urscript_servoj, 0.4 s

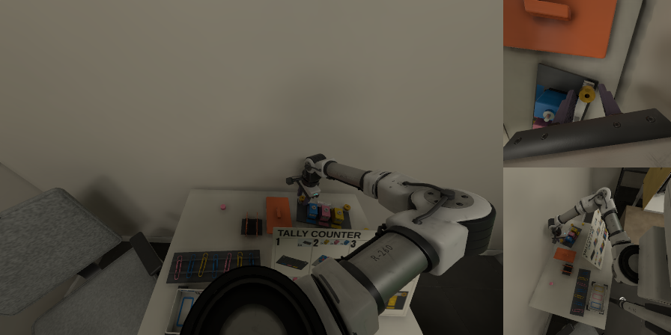R joints 69 101 -117 97 -82 61 -86, 705 -225 43, 1 0 -100, 94 33 1, 42. Torso joints 681. Base. Camera 251 2 695, 71 2 -71, 2 -100 0
servoj([1.2044, 1.7590, -2.0506, 1.6997, -1.4231, 1.0703, -1.4935])
rq_move(158)
set_torso([0.681])
set_base([0.000, 0.000, 0.0000])

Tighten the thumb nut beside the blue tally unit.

servoj([1.2035, 1.7596, -2.0505, 1.7018, -1.4238, 1.0697, -1.4934])
rq_move(170)
